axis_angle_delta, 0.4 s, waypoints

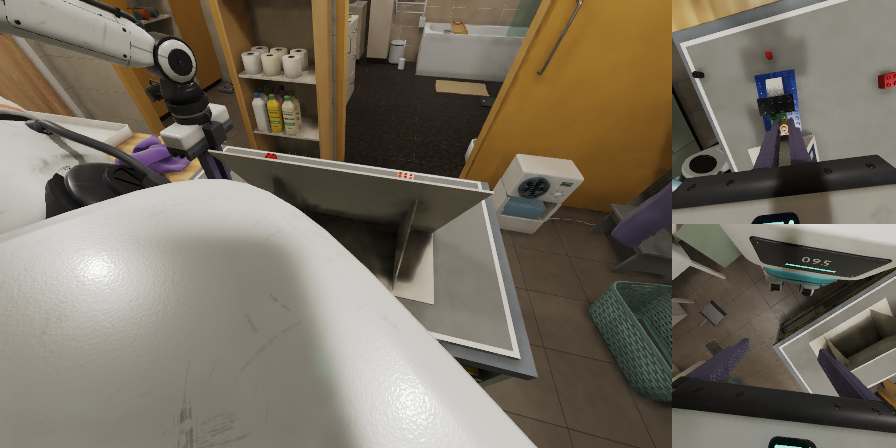R 304 -31 392, 0 0 -100, 1 100 0, 128. L 162 575 115, 0 0 -100, 81 58 0, 14. Base. Head 54 49. Camera 115 64 490, 38 54 -75, 81 -58 0

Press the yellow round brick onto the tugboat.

right position: 0.0 0.0 0.0
left position: 0.0 0.0 -0.2; rotation: 0.00 0.00 1.00 0.5; gripper: 3.4
base: 0.0 0.0 0.0
head: -0.1 0.0
